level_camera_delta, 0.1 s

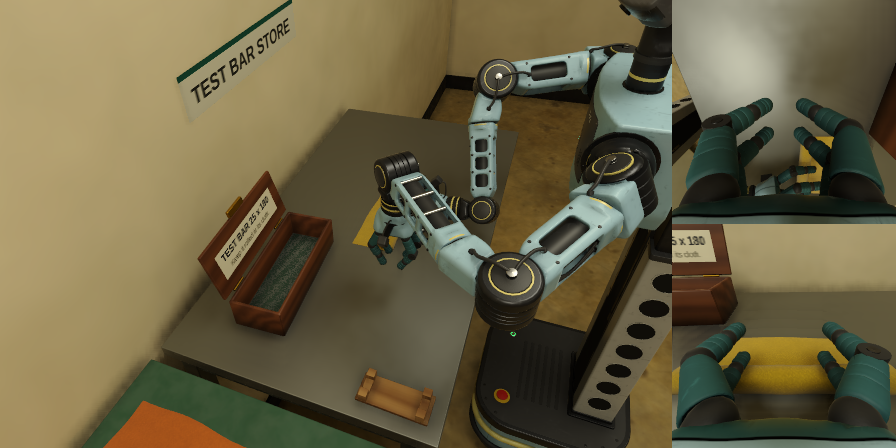R 106 798 980, -91 17 39, 39 0 92, 79, tips 19 -48 131, 19 48 131, -19 48 131, -19 -48 131. L 78 746 741, 0 100 -1, -92 0 40, 23, tips 19 20 131, 19 -19 131, -19 -20 131, -19 19 131. Base. Camera 849, -4 66 75, 100 7 0

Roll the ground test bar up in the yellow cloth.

R474507512500500500501t500500500i500500500m500501500r500501500 L499500500500500500531t500515500i500484500m500484500r500516500 B500500500
